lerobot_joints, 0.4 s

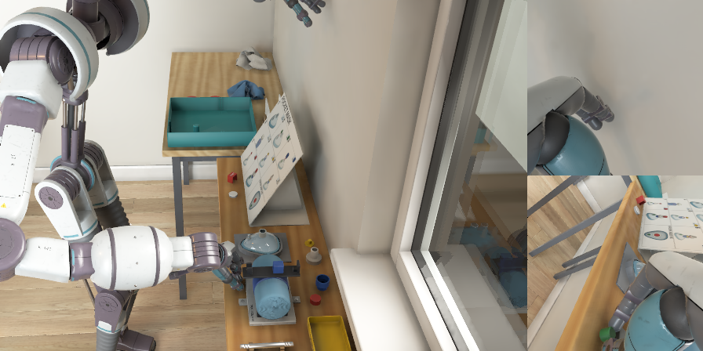R joints 17 59 -32 107 92 -48 -97, 524 -279 23, 45 12 -88, -19 98 4, 1, tips 21 42 152, 24 74 154, 9 54 89. L joints -25 147 53 129 -111 95 6, 624 168 637, 82 -6 -57, -11 -99 -4, 119, tips 21 13 152, 30 -130 154, 6 -130 154. Torso joints 559. Camera 773 -1442 1131, -14 83 -54, 98 19 4
{"right_j1.pos": 17.1, "right_j2.pos": 59.3, "right_j3.pos": -31.7, "right_j4.pos": 107.1, "right_j5.pos": 92.4, "right_j6.pos": -47.8, "right_j7.pos": -96.9, "right_grip.pos": 1, "right_thumb_x.pos": 20.8, "right_thumb_y.pos": 42.4, "right_thumb_z.pos": 152.5, "right_index_x.pos": 24.1, "right_index_y.pos": 73.5, "right_index_z.pos": 154.0, "right_middle_x.pos": 8.6, "right_middle_y.pos": 53.5, "right_middle_z.pos": 89.4, "left_j1.pos": -24.7, "left_j2.pos": 146.8, "left_j3.pos": 52.7, "left_j4.pos": 129.0, "left_j5.pos": -111.4, "left_j6.pos": 94.9, "left_j7.pos": 5.7, "left_grip.pos": 100, "left_thumb_x.pos": 21.4, "left_thumb_y.pos": 13.5, "left_thumb_z.pos": 151.9, "left_index_x.pos": 29.9, "left_index_y.pos": -129.6, "left_index_z.pos": 153.6, "left_middle_x.pos": 5.8, "left_middle_y.pos": -130.1, "left_middle_z.pos": 154.5, "t1.pos": 559.2}

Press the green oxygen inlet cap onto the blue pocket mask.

{"right_j1.pos": 18.0, "right_j2.pos": 60.8, "right_j3.pos": -31.6, "right_j4.pos": 112.6, "right_j5.pos": 89.4, "right_j6.pos": -47.9, "right_j7.pos": -90.0, "right_grip.pos": 0, "right_thumb_x.pos": 21.8, "right_thumb_y.pos": 43.4, "right_thumb_z.pos": 152.4, "right_index_x.pos": 24.5, "right_index_y.pos": 71.0, "right_index_z.pos": 153.5, "right_middle_x.pos": 8.6, "right_middle_y.pos": 54.3, "right_middle_z.pos": 85.1, "left_j1.pos": -24.7, "left_j2.pos": 146.8, "left_j3.pos": 52.7, "left_j4.pos": 129.0, "left_j5.pos": -111.4, "left_j6.pos": 94.9, "left_j7.pos": 5.7, "left_grip.pos": 100, "left_thumb_x.pos": 21.4, "left_thumb_y.pos": 13.5, "left_thumb_z.pos": 151.9, "left_index_x.pos": 29.9, "left_index_y.pos": -129.5, "left_index_z.pos": 153.6, "left_middle_x.pos": 5.8, "left_middle_y.pos": -130.0, "left_middle_z.pos": 154.5, "t1.pos": 559.3}
